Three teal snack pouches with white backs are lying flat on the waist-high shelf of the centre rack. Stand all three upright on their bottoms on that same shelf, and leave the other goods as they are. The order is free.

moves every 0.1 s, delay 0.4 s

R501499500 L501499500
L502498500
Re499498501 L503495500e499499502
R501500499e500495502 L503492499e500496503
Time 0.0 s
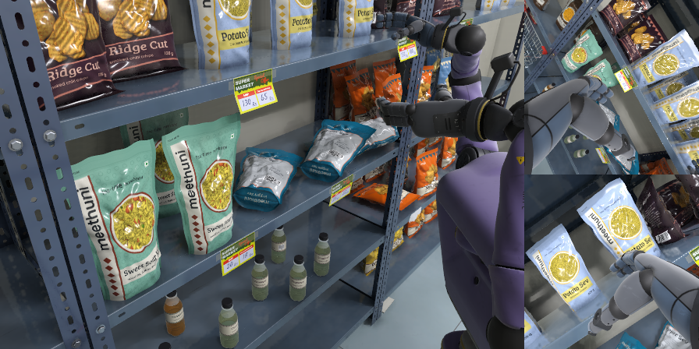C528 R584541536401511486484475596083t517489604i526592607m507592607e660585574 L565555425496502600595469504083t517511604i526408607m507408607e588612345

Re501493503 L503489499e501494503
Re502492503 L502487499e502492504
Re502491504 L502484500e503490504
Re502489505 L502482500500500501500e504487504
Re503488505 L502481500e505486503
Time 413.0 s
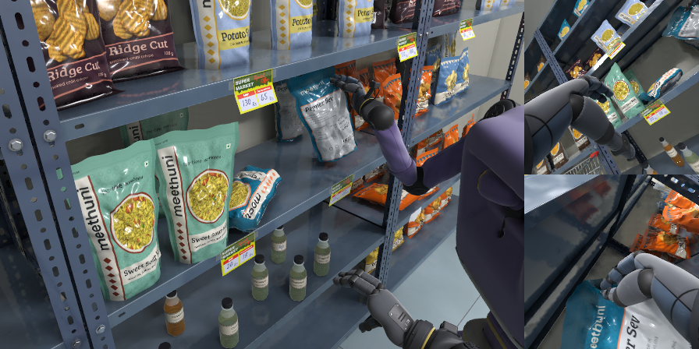C528 R557586568413476544545500589000t516535605i526545608m507546608e623659540 L542643393437553557541585467083t517511604i526408607m507408607e643650328

hold
hold
hold
hold
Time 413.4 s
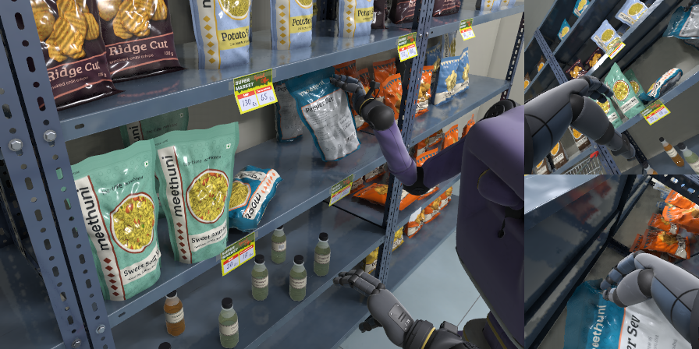C528 R557586568413476544545500589000t515534606i526545608m507545608e623659540 L542643393437553557541585467083t517511604i526408607m507408607e643650328

Ri500478486
hold
hold
hold
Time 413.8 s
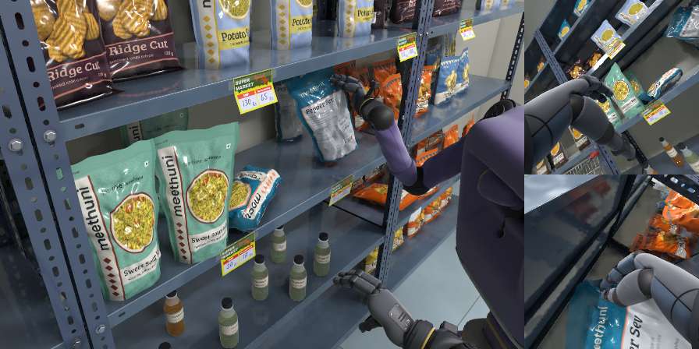C528 R557586568414476544545500589000t517533606i526546608m507546608e623659540 L542643393437553557541585467083t517511604i526408607m507408607e643650328

hold
hold
hold
hold
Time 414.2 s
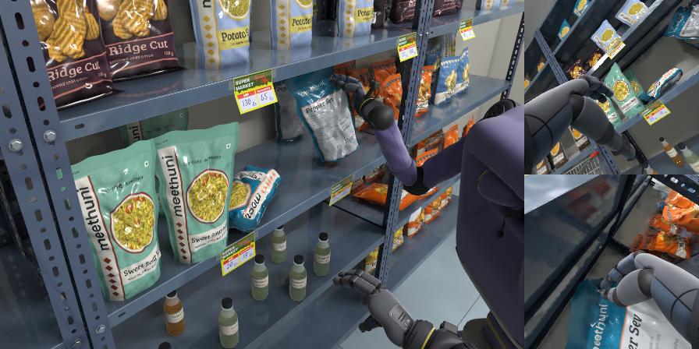C528 R557586568413476544545500589000t517534606i526547609m507547609e623659540 L542643393437553557541585467083t517511604i526408607m507408607e643650328

hold
hold
hold
hold
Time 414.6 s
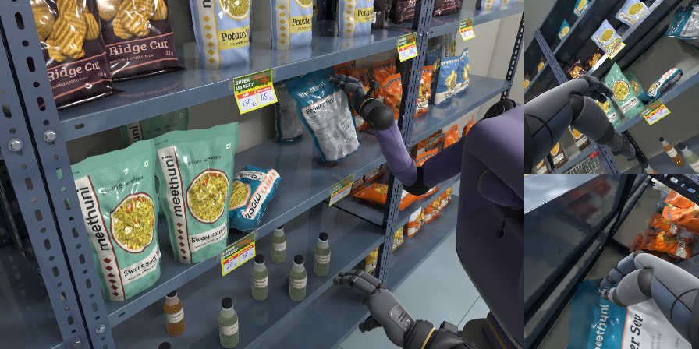C528 R557586568414476544545500589000t517534606i526547609m507547609e623659540 L542643393437553557541585467083t517511604i526408607m507408607e643650328

hold
hold
hold
hold
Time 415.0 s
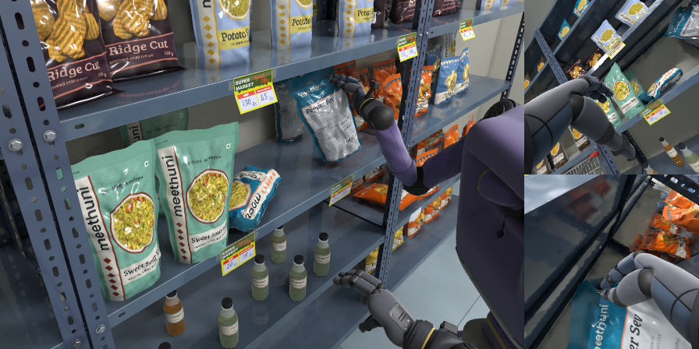C528 R557586568414476544545500589000t517534606i526547609m507547609e623659540 L542643393437553557541585467083t517511604i526408607m507408607e643650328

hold
hold
hold
hold
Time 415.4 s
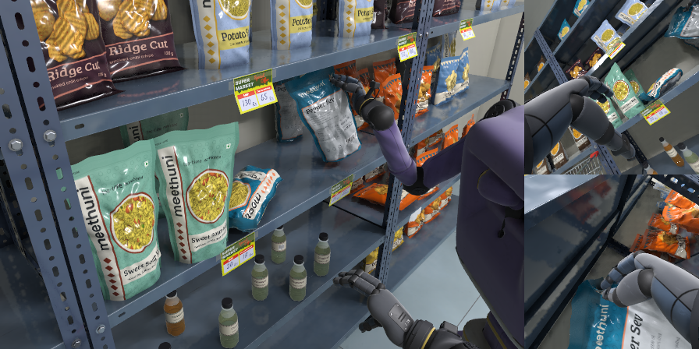C528 R557586568414476544545500589000t517534606i526547609m507547609e623659540 L542643393437553557541585467083t517511604i526408607m507408607e643650328

hold
hold
hold
hold
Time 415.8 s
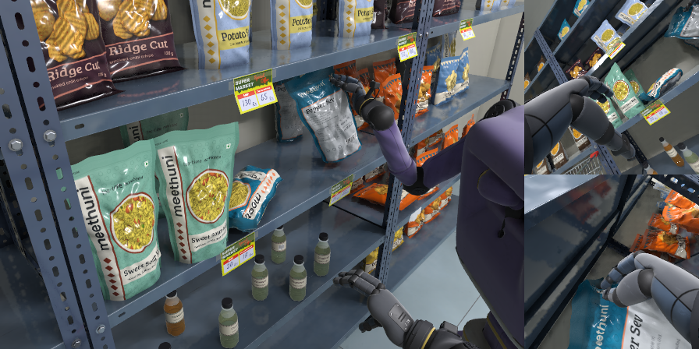C528 R557586568414476544545500589000t517534606i526547609m507547609e623659540 L542643393437553557541585467083t517511604i526408607m507408607e643650328

hold
hold
R499498500
R495498501499499501500e497497502
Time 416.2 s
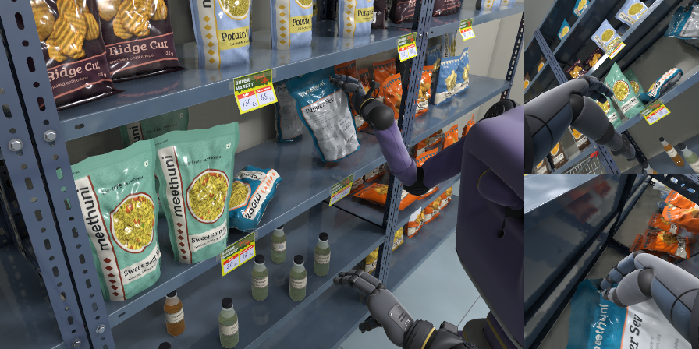C528 R557586568414476544545500589000t517534606i526547609m507547609e623659540 L542643393437553557541585467083t517511604i526408607m507408607e643650328

R489498502498497501500e495496502
R484498503499497500500e493495500
R480499503499496500500e491494499
R477499503498495501500e490493500
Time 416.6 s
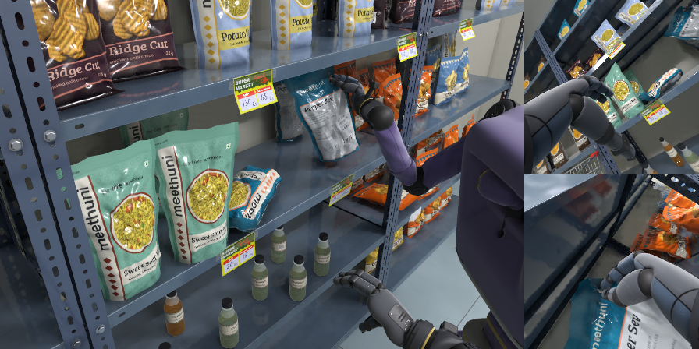C528 R556586568413476544545500589000t517534606i526547609m507547609e623658540 L542643393437553557541585467083t517511604i526408607m507408607e643650328

R473499504498495501500
R471498505499495500500
R470499506499495500500
R470499506499494500500
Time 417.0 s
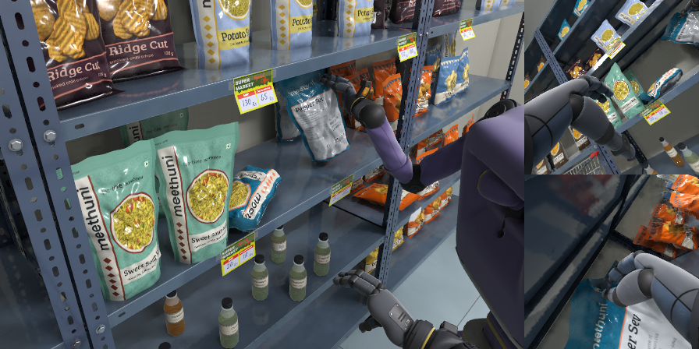C528 R548586569411476540540503592000t517534606i526547609m507547609e621656541 L542643393437553557541585467083t517511604i526408607m507408607e643650328

R470499506499494500500e489487502
R472498506499495500500e489486503
R475498506498495500500e488487501
R476499506498495500500e489488499
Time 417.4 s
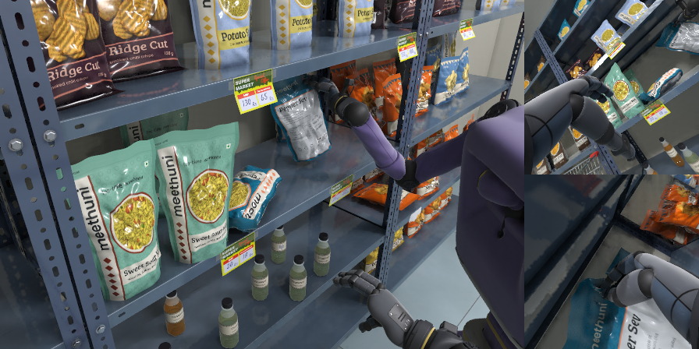C528 R534587571409477533533505594000t517534606i526547609m507547609e616653540 L542643393437553557541585467083t517511604i526408607m507408607e643650328

R477498506499496500500e489488499
R478498506499496500500e489487500
R478498506498496499500e490486500
R478498507498496499500
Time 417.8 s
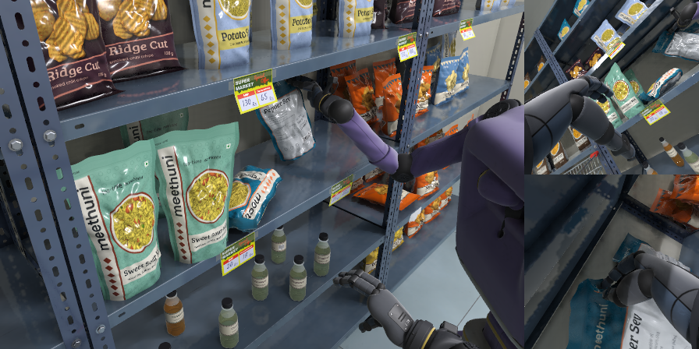C528 R522587574406477526525507596000t516534606i526547609m507547609e611647541 L542643393437553557542585467083t517511604i526408607m507408607e643650328

R477498508499495500500
R477499508499495500500
R477498508498496499500
R478498507498496499500
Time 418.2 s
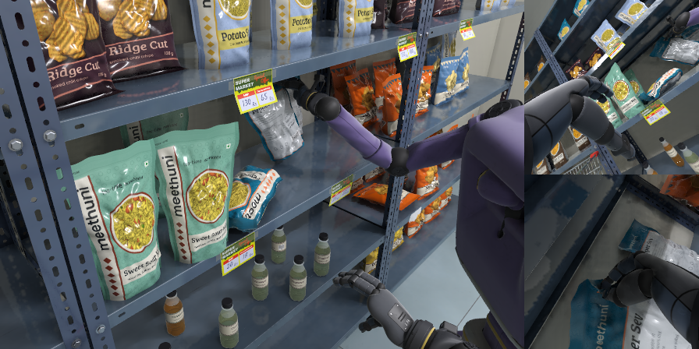C528 R511588576405478521520509598000t517535606i526547609m507548609e607642541 L542642393437553557541585467083t517511604i526408607m507408607e643650328

R479497507499496499500
R481498508499496499500
R483498507498496500500
R485497506498497500500
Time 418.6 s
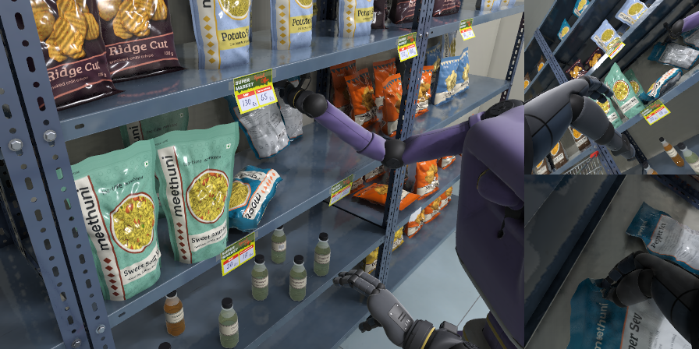C528 R500588580403479515513511599000t517535606i526548609m507548609e602635541 L542643393437553557541585467083t517511604i526408607m507408607e643650328

R487497505499498499500
R490497504499498499500
R494498503499498500500t502524488i500474484
R497497501499499500500t501521489
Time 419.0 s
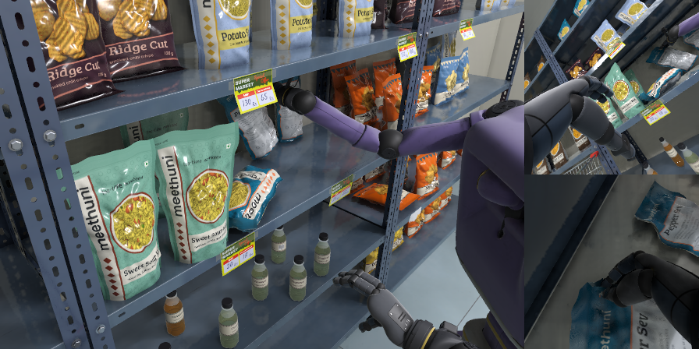C528 R491589583403480509507513599000t517535605i526548609m507548609e598626540 L542643393437553557541585467083t517511604i526408607m507408607e643650328

R500498500t502519490m500478489
R502496499499500500500
hold
hold
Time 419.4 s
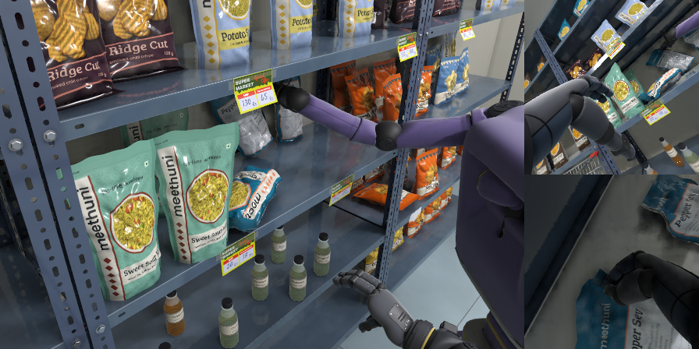C528 R486589584402481507504515599000t518542603i526553611m507553611e595619539 L542643393437553557541585467083t517511604i526408607m507408607e643650328

hold
hold
R503497499
Rt503518491
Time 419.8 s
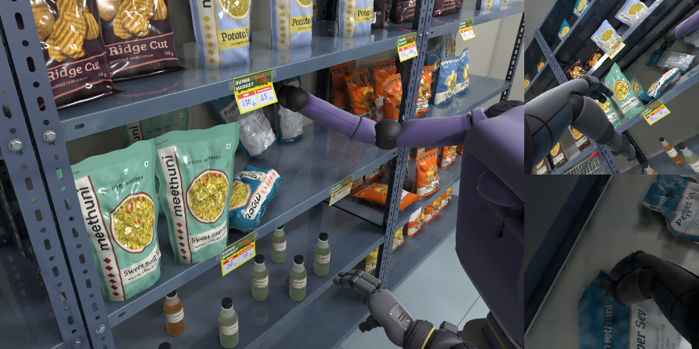C528 R485589584402481507504516599000t517541603i526551611m507551611e594618539 L542643393437553557541585467083t517511604i526408607m507408607e643650328

R503497499
hold
hold
Rt499518490
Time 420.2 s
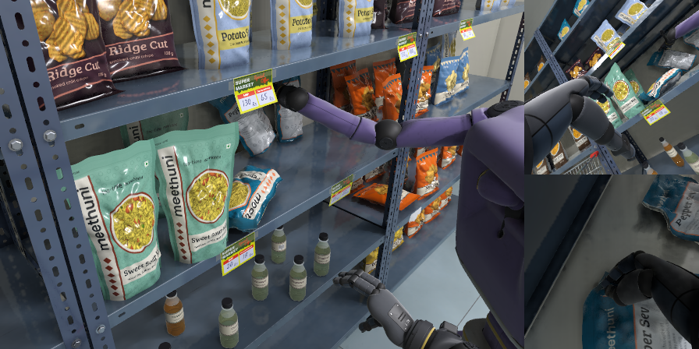C528 R486589584402481507504516599000t517541603i526552611m507552611e594618539 L542643393437553557541585467083t517511604i526408607m507408607e643650328

hold
hold
hold
hold
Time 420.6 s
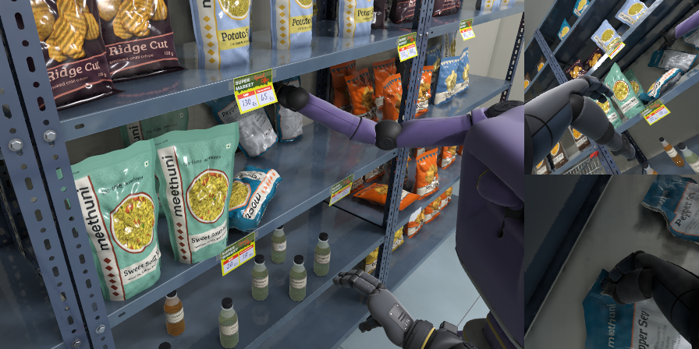C528 R486589584402481507504516599000t521543603i526548609m507548609e594618539 L542643393437553557541585467083t517511604i526408607m507408607e643650328

hold
hold
hold
hold
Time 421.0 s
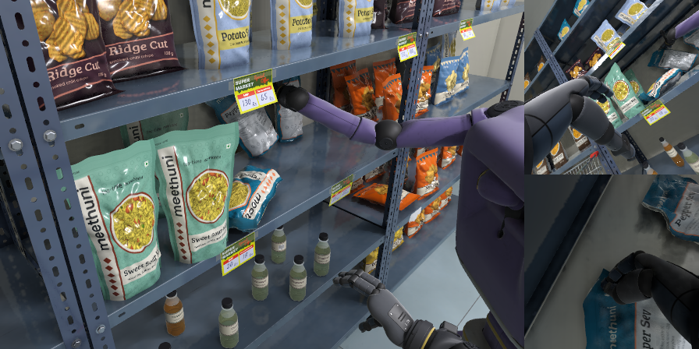C528 R486588584402481507504516599000t521543603i526548609m507548609e594618539 L542643393437553557541585467083t517511604i526408607m507408607e643650328

hold
hold
hold
hold
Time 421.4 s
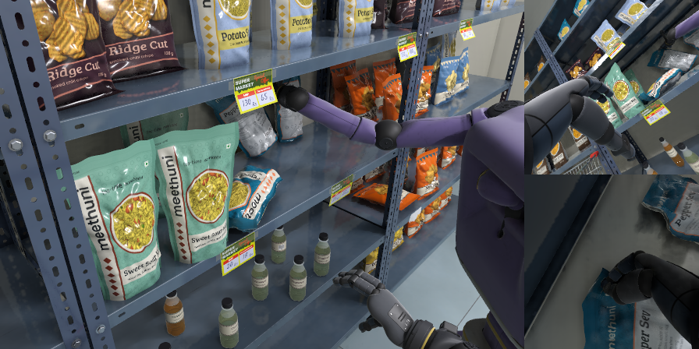C528 R486588584402481507504516599000t522543603i526547609m507547609e594618539 L542643393437553557541585467083t517511604i526408607m507408607e643650328

hold
Rm500484492
hold
hold
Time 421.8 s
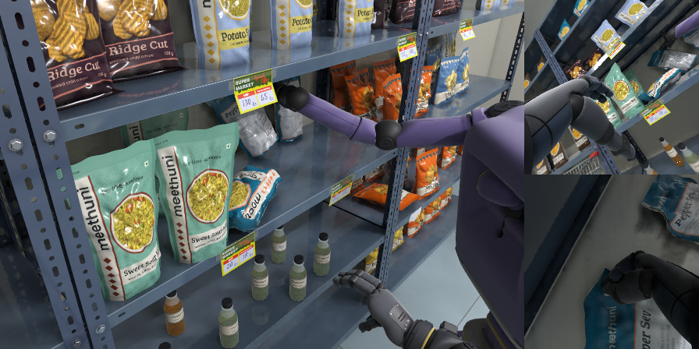C528 R486588584402481507504516599000t522543603i526547609m507547609e594618539 L542643393437553557541585467083t517511604i526408607m507408607e643650328

hold
hold
hold
hold
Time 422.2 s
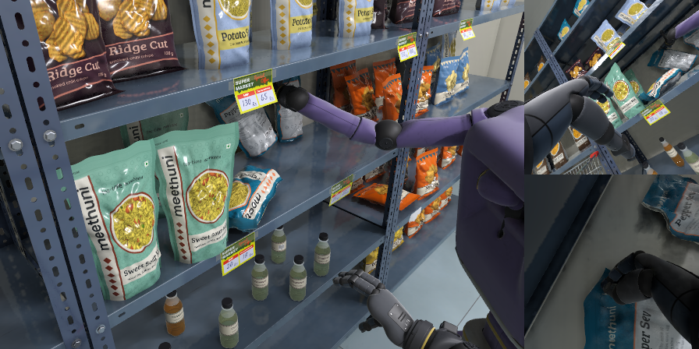C528 R486588584402481507504516599000t522543603i526547609m507547609e594618539 L542643393437553557541585467083t517511604i526408607m507408607e643650328

hold
hold
hold
hold
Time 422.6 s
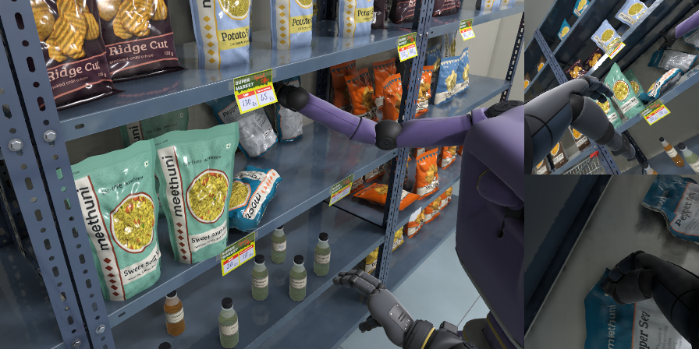C528 R486588584402481507504516599000t522543603i526547609m507547609e594618539 L542643393437553557541585467083t517511604i526408607m507408607e643650328

hold
hold
hold
hold
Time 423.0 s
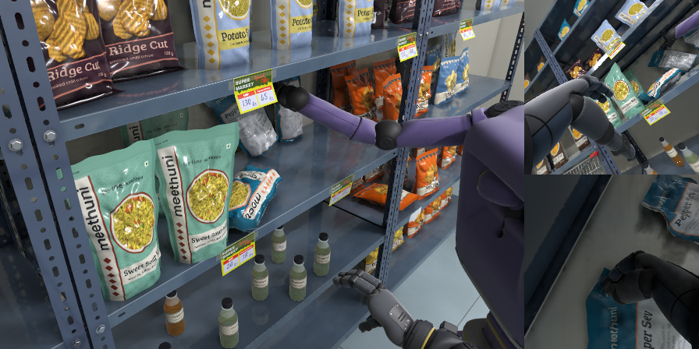C528 R486588584402481507504516599000t522543603i526547609m507547609e594618539 L542643393437553557541585467083t517511604i526408607m507408607e643650328

hold
hold
hold
hold
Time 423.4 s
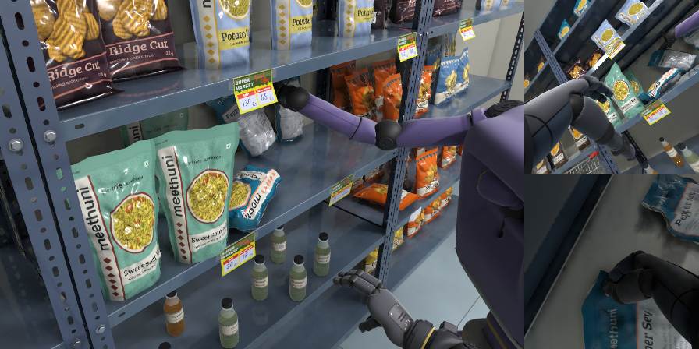C528 R486588584402481507504516599000t521543603i526548609m507548609e594618539 L542643393437553557541585467083t517511604i526408607m507408607e643650328

hold
hold
hold
hold
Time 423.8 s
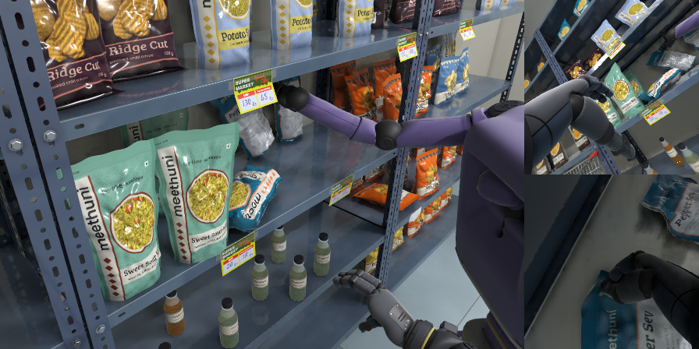C528 R486588584402481507504516599000t522544602i526548609m507548609e594618539 L542643393437553557541585467083t517511604i526408607m507408607e643650328

hold
hold
hold
hold
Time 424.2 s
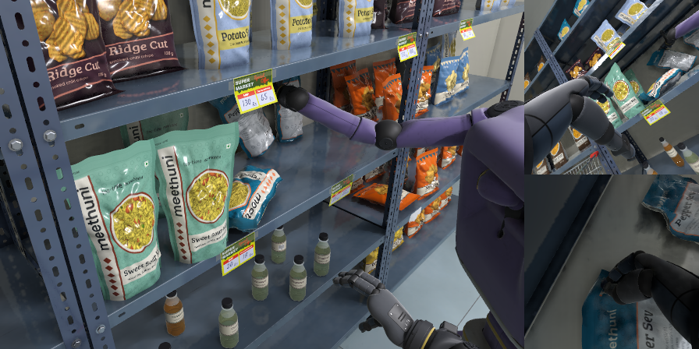C528 R486588584402481507504516599000t522544602i526548609m507548609e594618539 L542643393437553557541585467083t517511604i526408607m507408607e643650328

hold
hold
hold
hold
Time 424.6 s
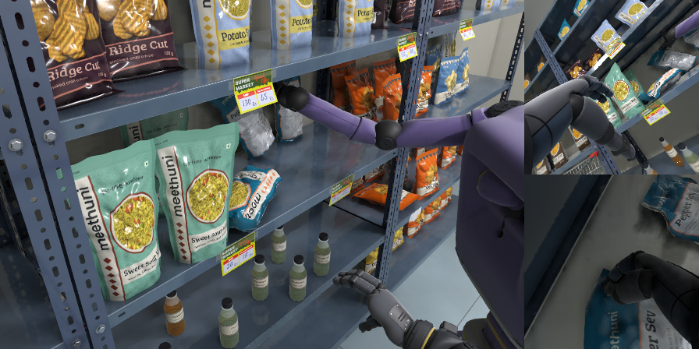C528 R486588584402481507504516599000t522544602i526548609m507548609e594618539 L542643393437553557541585467083t517511604i526408607m507408607e643650328

hold
hold
hold
hold
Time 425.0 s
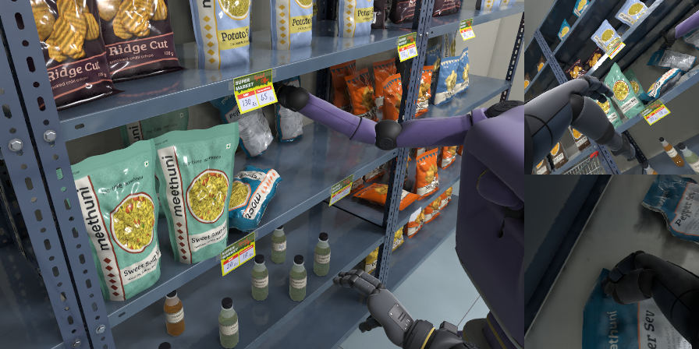C528 R486588584402481507504516599000t522544602i526548609m507548609e594618539 L542643393437553557541585467083t517511604i526408607m507408607e643650328

hold
hold
hold
hold
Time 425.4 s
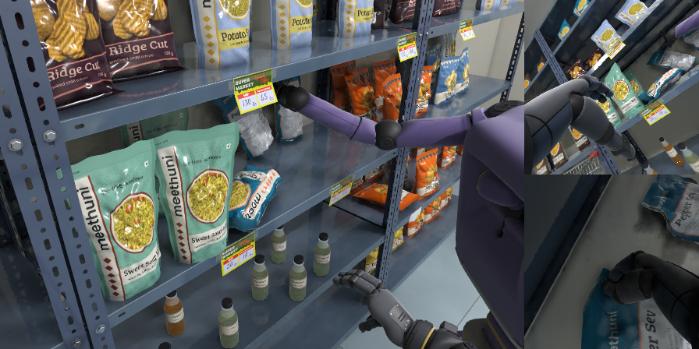C528 R486588584402481507504516599000t522544602i526548609m507548609e594618539 L542643393437553557541585467083t517511604i526408607m507408607e643650328

hold
hold
hold
hold
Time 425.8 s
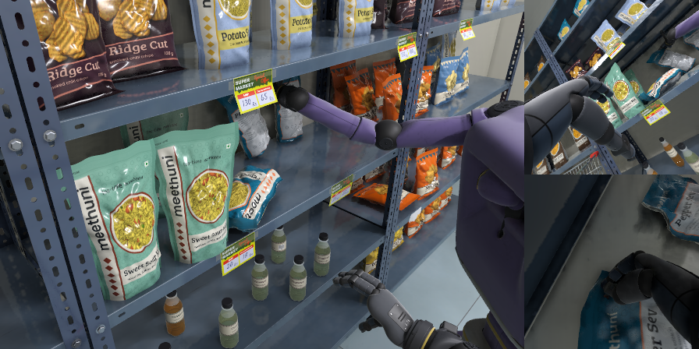C528 R486588584402481507504516599000t522544602i526548609m507548609e594618539 L542643393437553557541585467083t517511604i526408607m507408607e643650328

hold
hold
hold
hold
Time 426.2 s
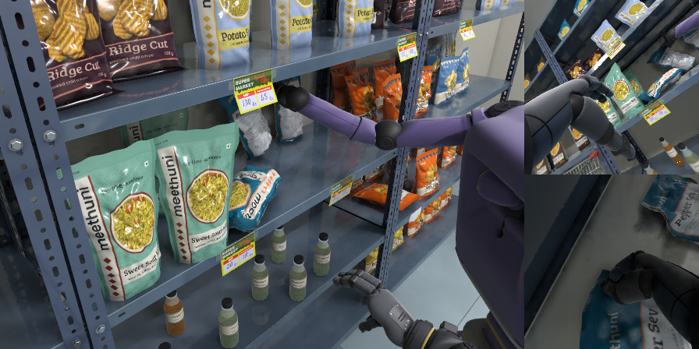C528 R486588584402481507504516599000t522544602i526548609m507548609e594618539 L542643393437553557541585467083t517511604i526408607m507408607e643650328

hold
hold
hold
hold
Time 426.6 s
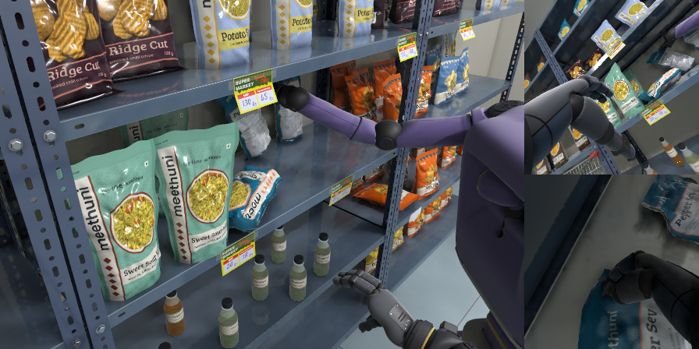C528 R486588584402481507504516599000t522544602i526548609m507548609e594618539 L542643393437553557541585467083t517511604i526408607m507408607e643650328

hold
hold
hold
hold
